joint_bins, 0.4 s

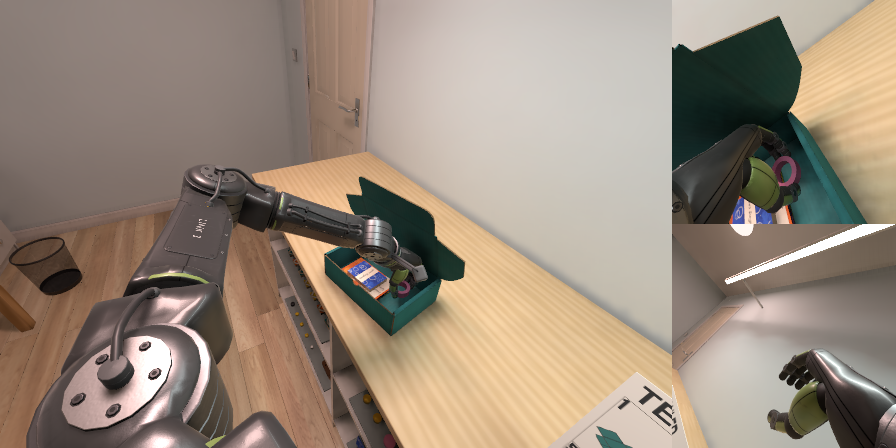R joints 57 113 -68 121 45 39 51, 398 -339 1237, 69 58 -43, 33 27 90, 44, tips 14 17 124, 21 77 125, 4 77 125, -12 77 122, -27 80 109. L joints 89 64 -113 99 54 -40 54, 531 335 905, 0 1 -100, -100 4 0, 37, tips 16 -20 124, 23 -71 125, 6 -73 124, -10 -43 56, -22 -42 50. Torso joints 469. Base. Head 49 36. Camera 80 66 1455, 54 61 -58, 75 -66 0

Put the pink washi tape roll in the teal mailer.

128 128 128 128 128 128 128 119 128 128 128 128 128 128 128 128 128 128 128 128 128 128 128 112 118 130 115 115 138 139 59 128 128 128 128 128 128 128 128 128 128 128 128 128 128 128 128 128 128 128 128 128
